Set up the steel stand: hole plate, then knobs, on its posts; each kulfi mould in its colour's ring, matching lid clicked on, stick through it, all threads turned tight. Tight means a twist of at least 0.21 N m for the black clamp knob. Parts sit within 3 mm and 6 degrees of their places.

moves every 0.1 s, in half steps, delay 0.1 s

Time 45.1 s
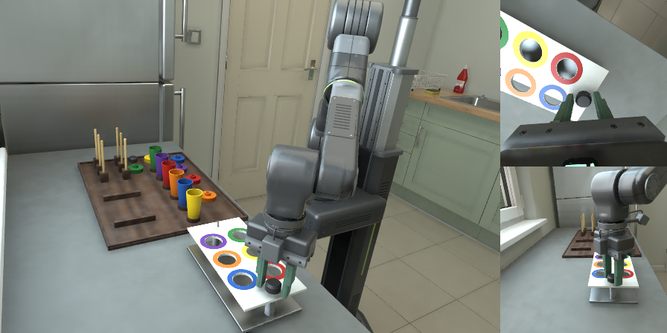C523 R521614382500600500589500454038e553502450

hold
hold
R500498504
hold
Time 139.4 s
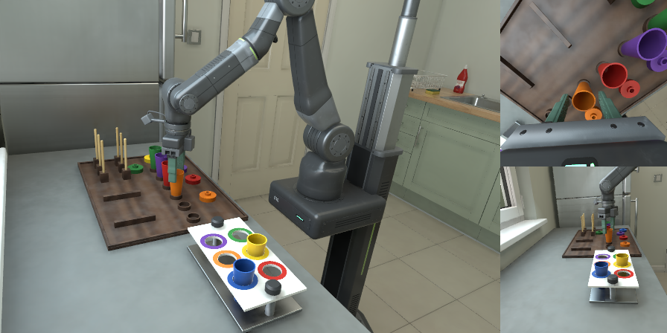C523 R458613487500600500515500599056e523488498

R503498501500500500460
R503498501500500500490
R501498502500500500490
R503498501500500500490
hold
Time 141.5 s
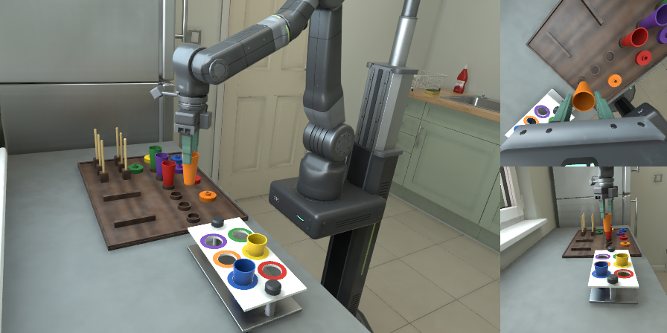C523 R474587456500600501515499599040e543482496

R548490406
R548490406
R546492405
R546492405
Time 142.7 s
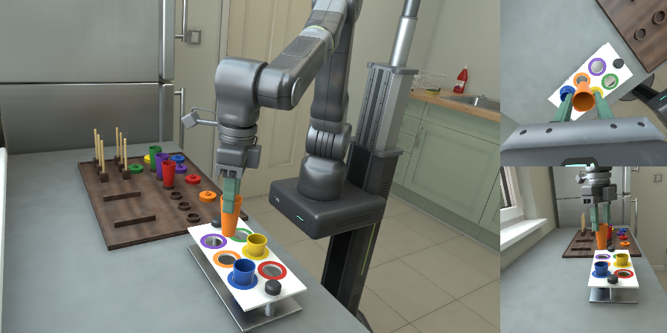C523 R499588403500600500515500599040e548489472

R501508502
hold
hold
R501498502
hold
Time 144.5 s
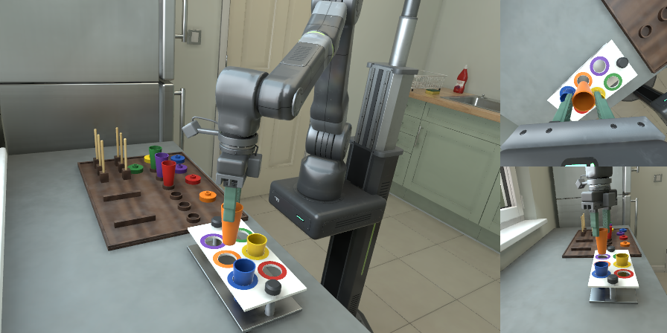C523 R499592403500600500515500599040e546491469

R501568502
R499562503
R500552504
R501540502
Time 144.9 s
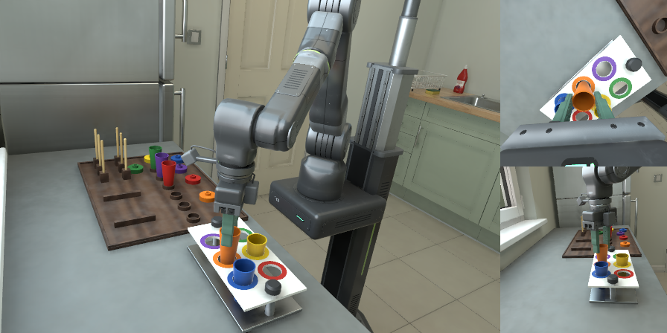C523 R499606403500600500515500599040e544495464

R501526502
R501514502
R500506504
R500502504500500500516
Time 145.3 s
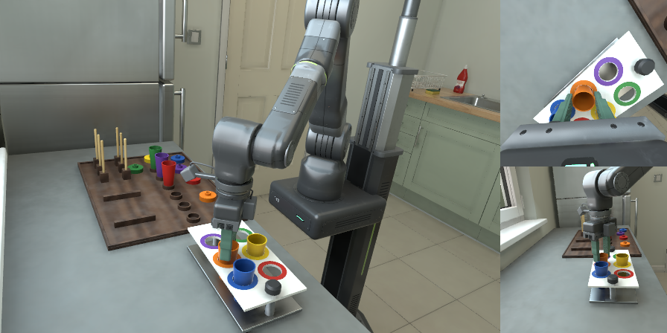C523 R499612403500600500515500599040e543496462

hold
hold
hold
R501498502
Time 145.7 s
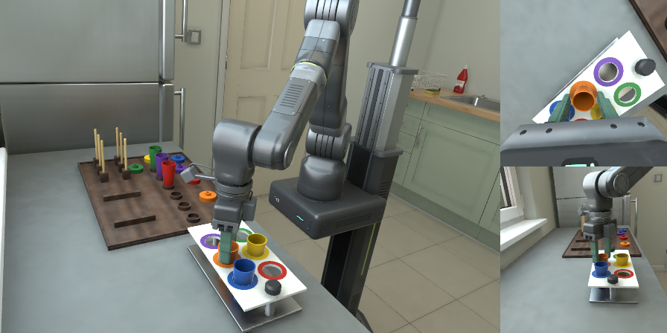C523 R499612403500600500515500599056e543496462

hold
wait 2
R502488503
R500474504
R497454511
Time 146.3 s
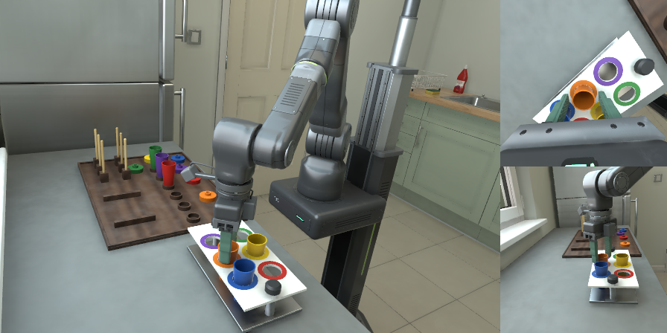C523 R499610403500600500515500599056e543495463

R490442522
R476444549
R464456575
R457470591
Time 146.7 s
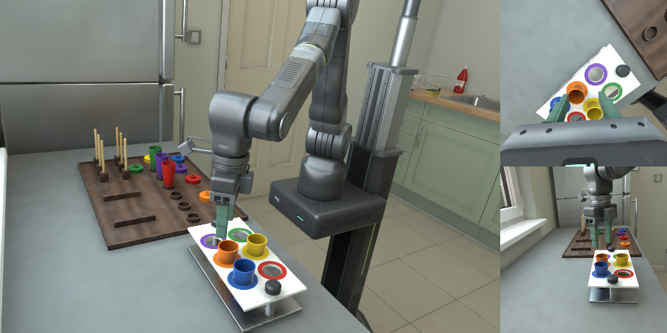C523 R494599413500600500515500599056e544490473

R455482597
R454490598
R454494598
R454496598
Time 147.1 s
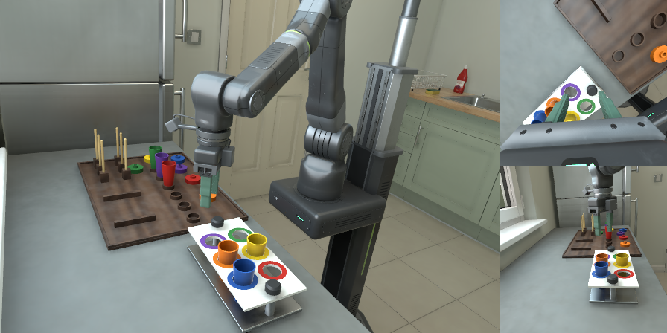C523 R484596433500600500515500599056e542486484

R454498598
R454498598
R454496598
R454496595
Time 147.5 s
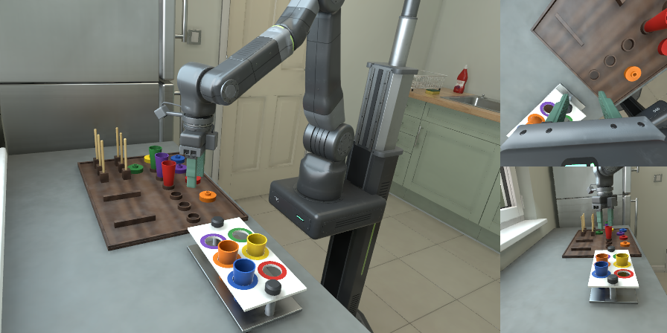C523 R474596454500600500515500599056e539484492

R454496595
R453498596
R454498598
R454498598
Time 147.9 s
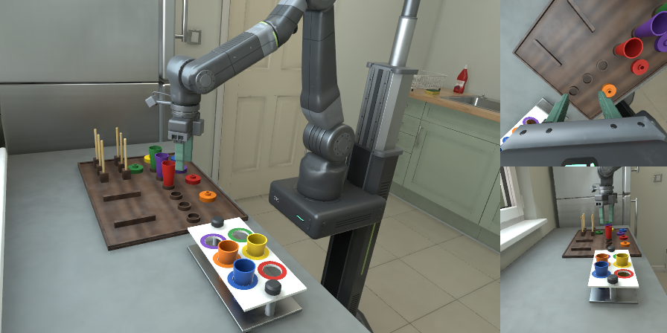C523 R464596475500600500515500599056e535483499

R454498595
R456502589
R460508582
R470516567
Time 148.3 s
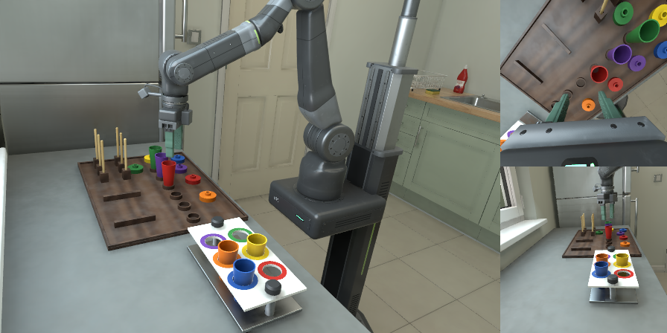C523 R454596495500600500515500599056e529485505

R478522548
R488520526
R496516512
hold
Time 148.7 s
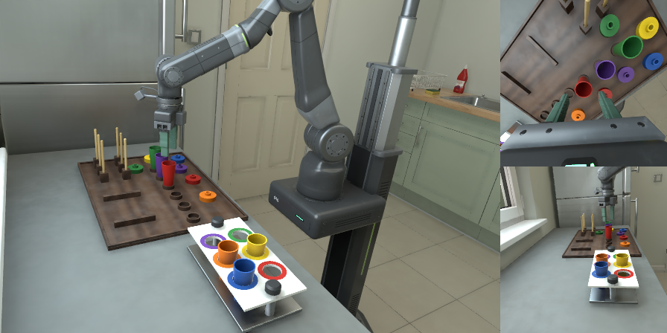C523 R450601502500600500515500599056e524486506

R503502501
hold
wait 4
R503500498
hold
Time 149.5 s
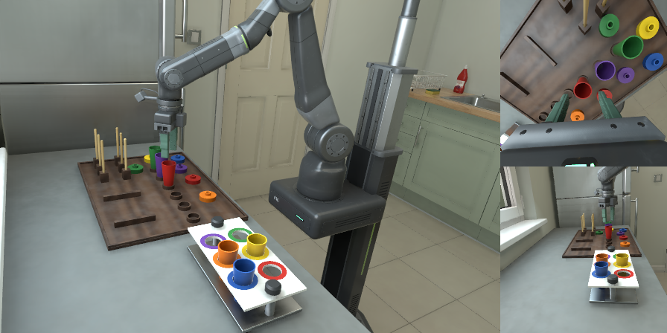C523 R451601502500600500515500599056e524486506

R502498499
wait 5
R503508501
R503518501
R502530499
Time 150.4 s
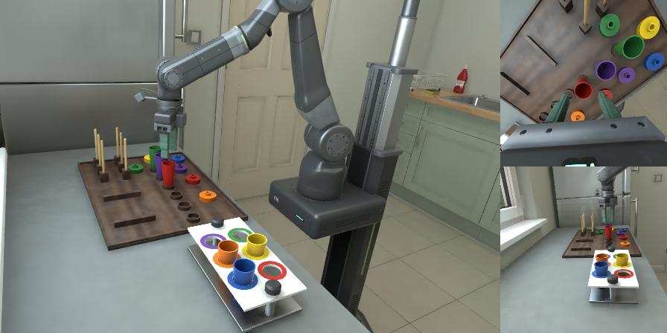C523 R451603501500600500515500599056e523487506

R502536499
R502536499
R502530499
R503520501
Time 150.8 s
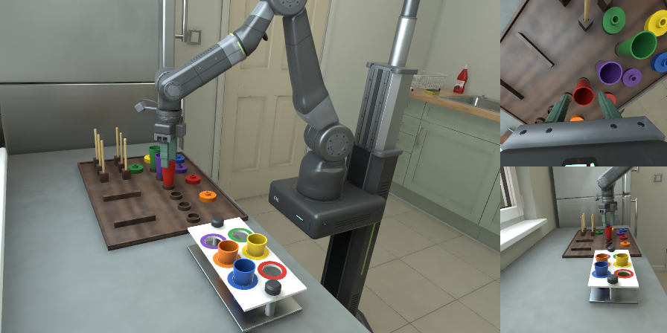C523 R450610501500600500515500599056e519489504

R503512501
hold
hold
R503498501500500500460
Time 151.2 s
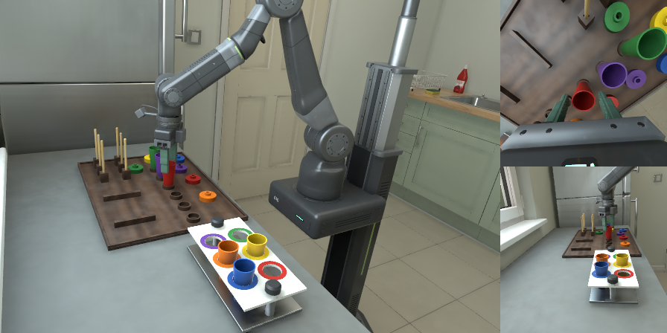C523 R451613501500600500515500599056e518490504

R503498501500500500460
R500498500500500500460
hold
R503498501500500500460
hold
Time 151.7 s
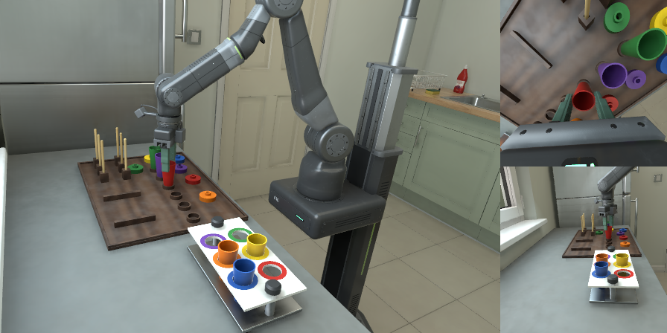C523 R450613501500600500515500599040e518490504

hold
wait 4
R503488501
R502472499
R503446498500498500500
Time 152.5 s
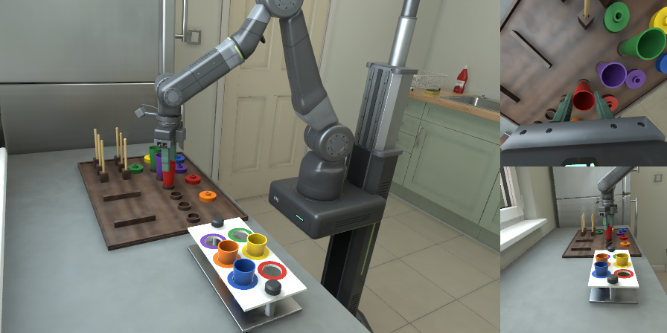C523 R451611501500600500515500599040e519489504

R508426490500496500500
R524416467500488500500
R541422443500478500500
R554440426500472500500
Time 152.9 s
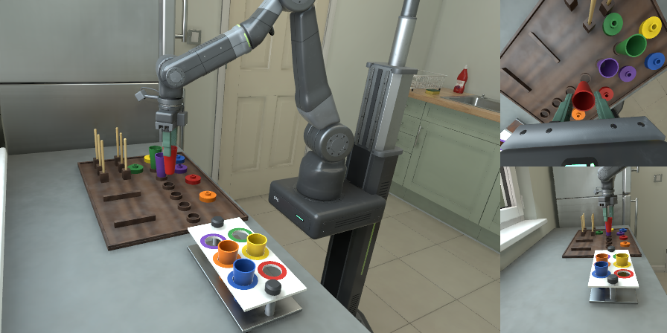C523 R454595496500600500508500600040e532484505

R561458415500468500500
R565472410499464498500
R566480407499464498500
R566488407499464498500
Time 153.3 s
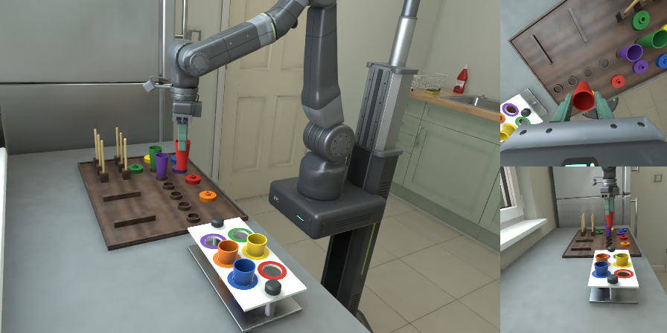C523 R466587478500600501484499599040e543481503

R566492407497464499500
R565494405497464499500
R565494405500464500500
R566494404500464500500
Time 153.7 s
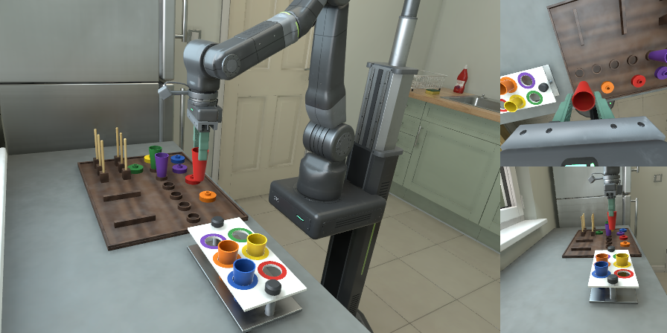C523 R480585458500600500458500591040e549480499

R566494404497462499500
R566494407497462499500
R566496407499464498500
R565496405499464498500
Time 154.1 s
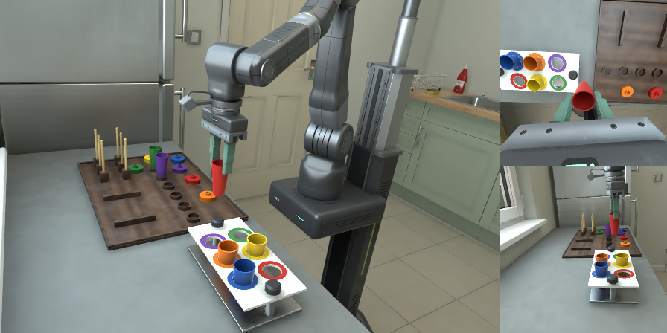C523 R495584437499600500435499576040e552481493

R565496405499464498500
R565494405499464498500
R564496408500464500500
R562500409498464501500
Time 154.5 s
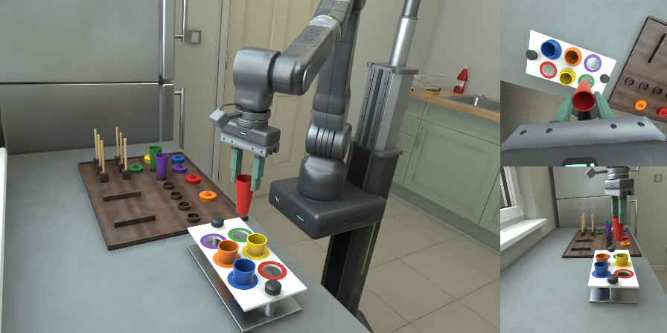C523 R510583414500600501415499553040e555483484

R559504416497468499500
R548512432499474498500
R535520449499480498500
R520522472497488499500
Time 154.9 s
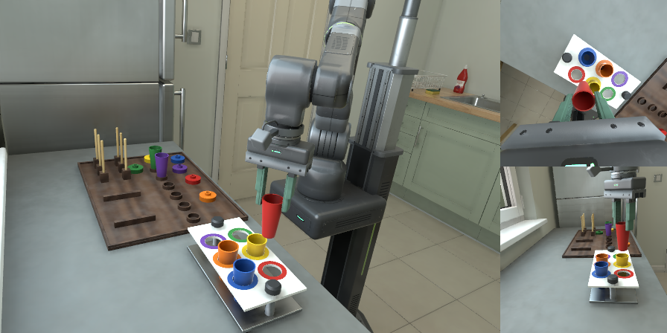C523 R520585400500600501407500536040e557487474

R508518490
R503510501500498500500
hold
hold
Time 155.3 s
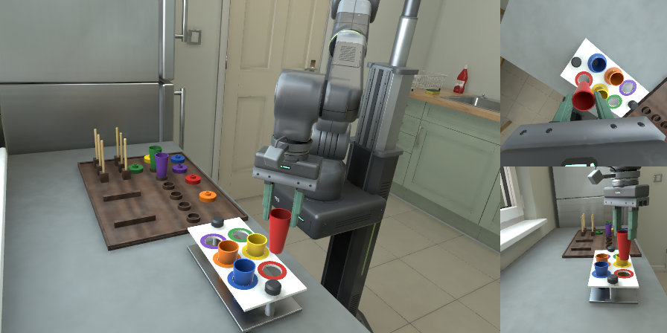C523 R522588397500600500405500532040e557488472

hold
hold
hold
R499498503
R498498504
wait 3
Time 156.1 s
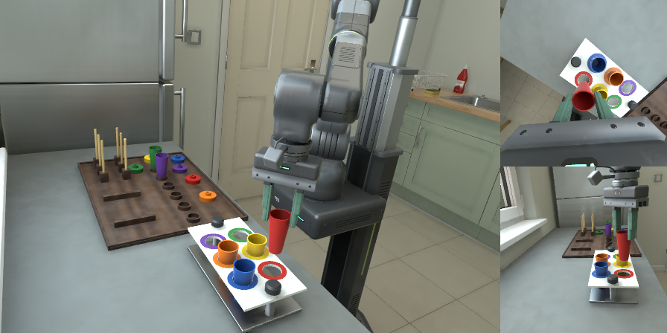C523 R522588397500600500405500532040e557488472

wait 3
R500510504
R500524504
R500546504
R499562503
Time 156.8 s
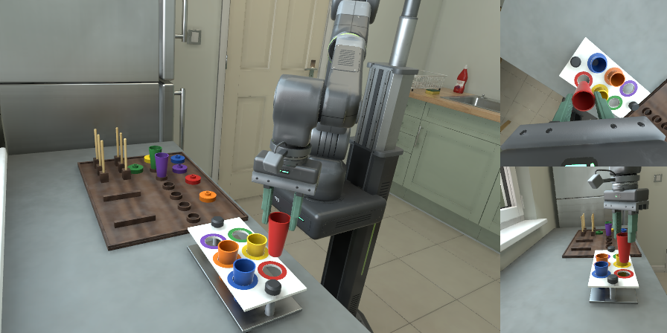C523 R522592397500600500405500532040e556489469

R499568503
R501562502
R502552503
R501540502
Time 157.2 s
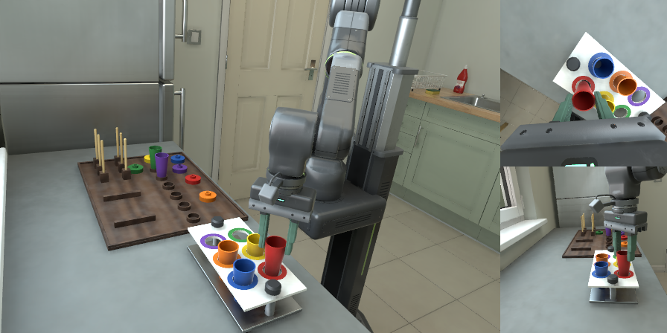C523 R522607397500600501405500532040e555493463

R499526503
R499514503
R499506503
R501502502500500500516
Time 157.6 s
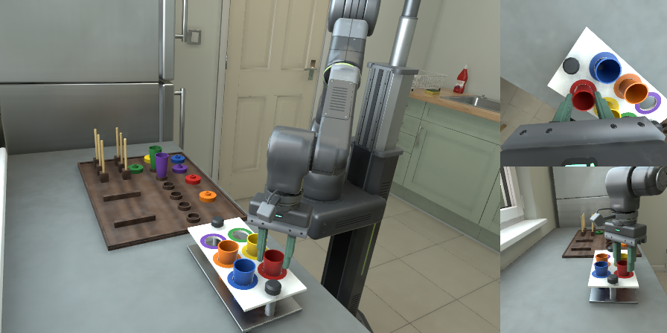C523 R522612397500600500405500532040e554494461

hold
hold
hold
hold
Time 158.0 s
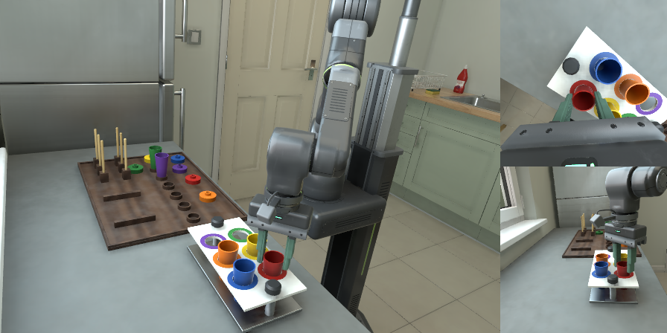C523 R522612397500600501405500532056e554494461

hold
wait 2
R499486503
R499472505
R494452513
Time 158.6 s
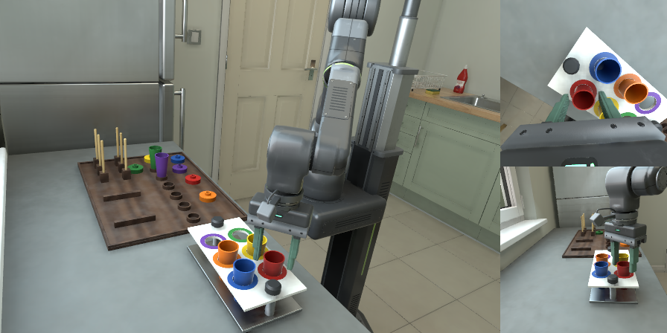C523 R521610397500600500405500532056e554493462

R486440527
R466444553
R448458577
R441474592
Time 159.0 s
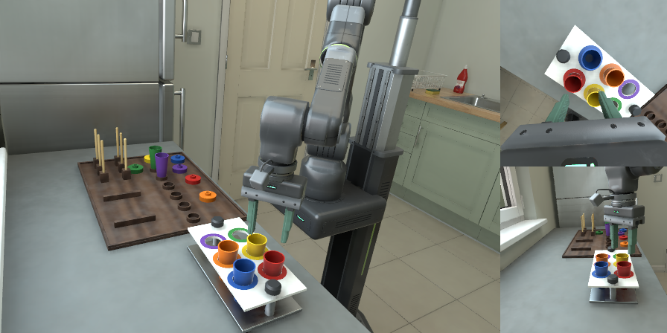C523 R515599407500600500405500532056e553487473

R438486595
R438492595
R438496595
R436498596
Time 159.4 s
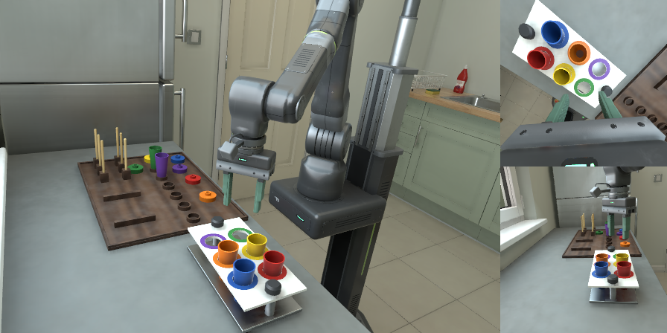C523 R501597428500600500405500532056e550483485

R436498596
R438496595
R438496595
R436498596
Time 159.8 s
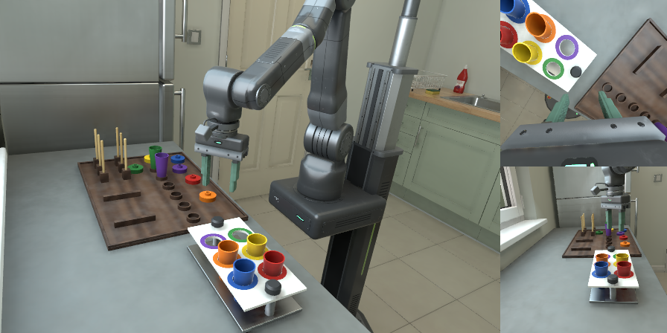C523 R488596448501600500405501532056e546482493

R435498595
R435498595
R437498594
R437498594
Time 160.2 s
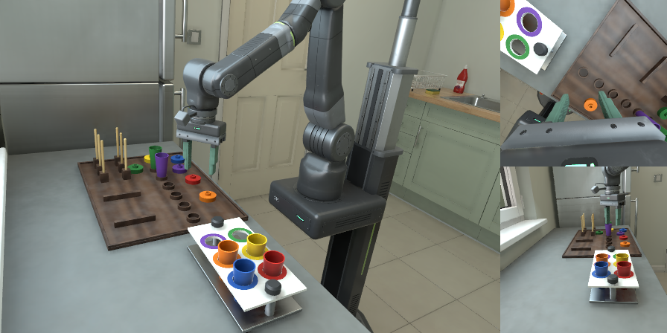C523 R474596469501600500405501532056e541482499

R435498595
R436498596
R438498595
R437498594
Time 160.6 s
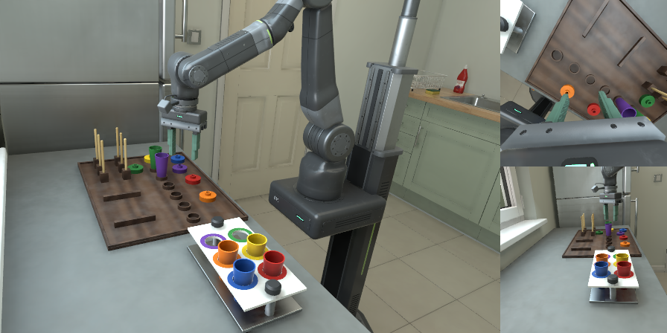C523 R460596489501600500405501532056e534483504

R437498594
R438502591
R444508585
R455516569
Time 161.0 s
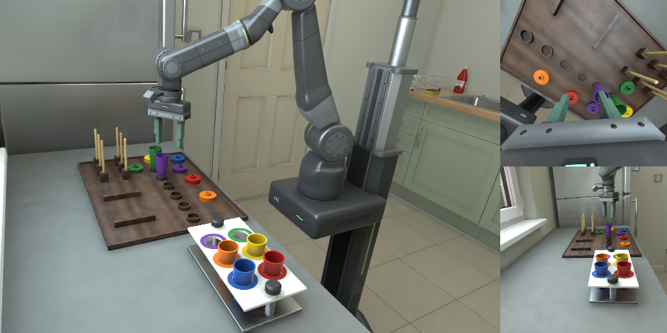C523 R447596509500600500405501532056e524486509

R467522550
R480522528
R493518511
R499508503
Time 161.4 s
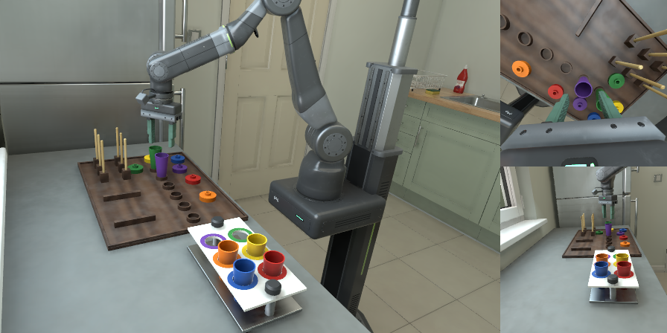C523 R442601516500600500405500532056e518489511

R503502501
hold
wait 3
R503498498
R505498497
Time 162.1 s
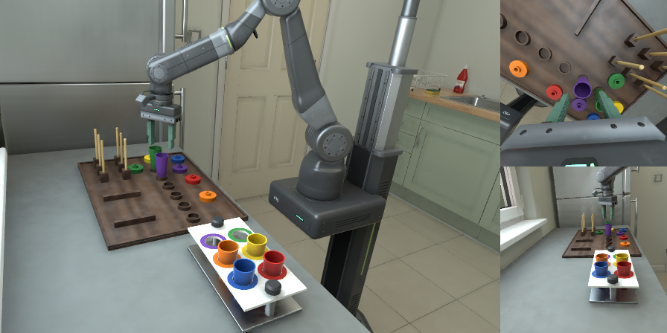C523 R442601516500600500405500532056e517489511

hold
hold
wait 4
R502508499
R503518501
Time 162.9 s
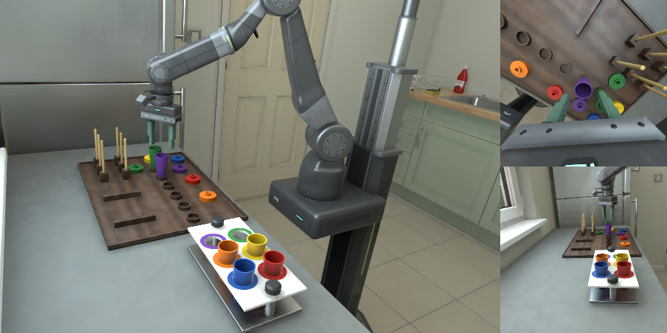C523 R442601516500600500405500532056e517489511

R503530501
R503536501
R502536499
R503530498
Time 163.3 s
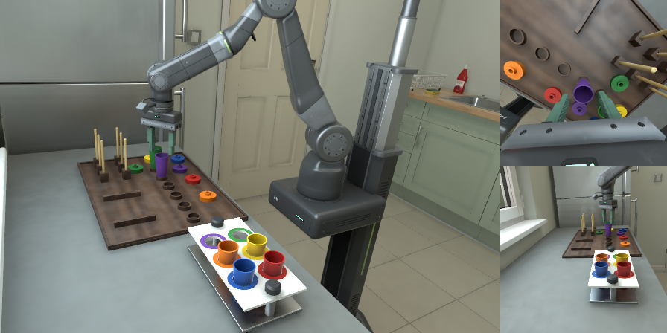C523 R442609516500600500405500532056e513492510

R503520498
R503510501
R503504501
hold
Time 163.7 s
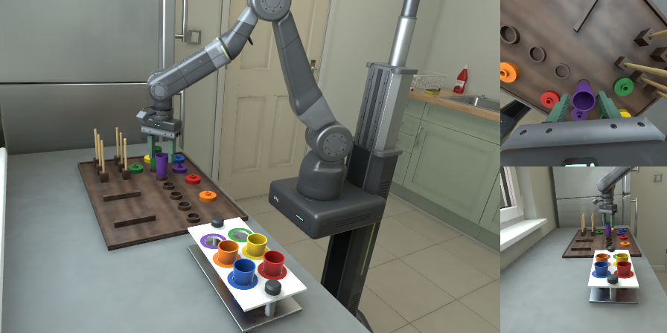C523 R442613516500600500405500532056e512493510

hold
R502498499498500501460
R502498499498500501460
R503498501500500500460
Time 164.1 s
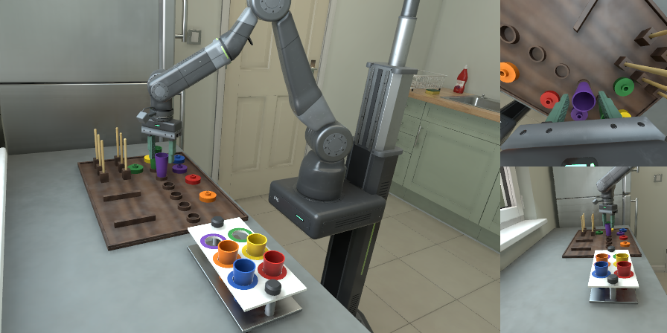C523 R442613516500600500405500532056e512493510

hold
R502498499500500500460
R502498499500500500490
R503498501500500500490
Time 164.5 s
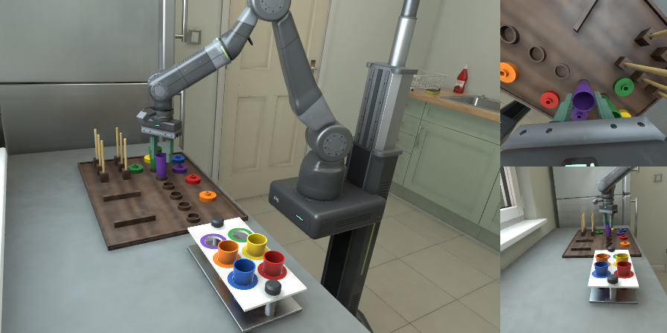C523 R442613516500600500405500532040e512493510

R503498501500500500490
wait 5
R503488501
R503472498
R504448495
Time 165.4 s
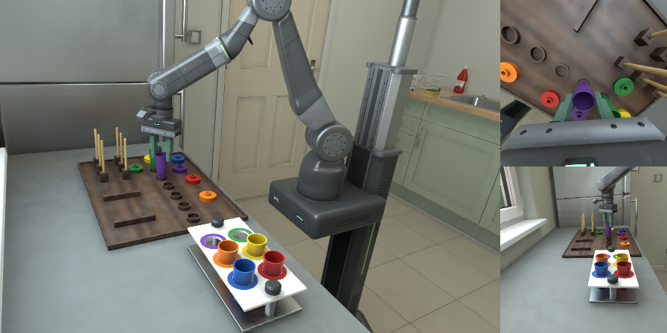C523 R442610516500600500405500532040e513492510

R507430489
R520424467
R532428441
R542442419
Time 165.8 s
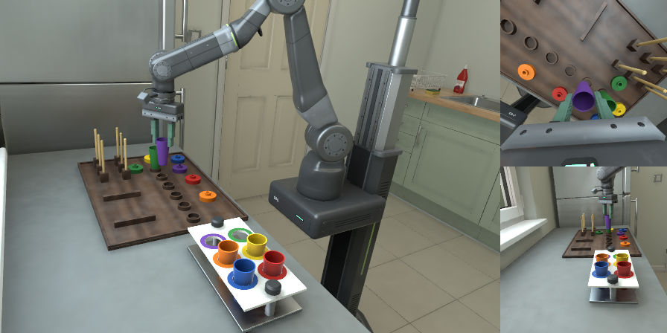C523 R446595509500600500405500532040e524486509

R548458408
R550472405
R550480405
R549486403
